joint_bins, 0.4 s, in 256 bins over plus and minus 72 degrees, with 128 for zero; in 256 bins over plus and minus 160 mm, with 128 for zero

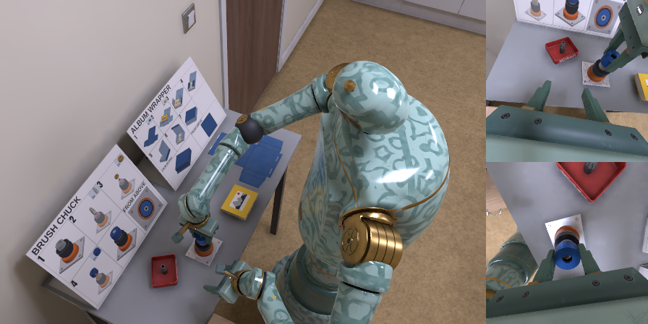R joints 61 0 -82 64 91 -103 -149, 447 26 890, -3 -3 -100, 91 -41 -2, 43. L joints 26 56 -68 124 19 -54 -112, 393 170 912, 63 -33 -70, -47 -88 -1, 60. Torso joints 430. Base. Camera 299 652 2137, 2 -60 -80, -100 -4 1

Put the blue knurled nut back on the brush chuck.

130 120 126 115 133 121 128 77 128 128 128 128 128 128 128 139 128 128 128 128
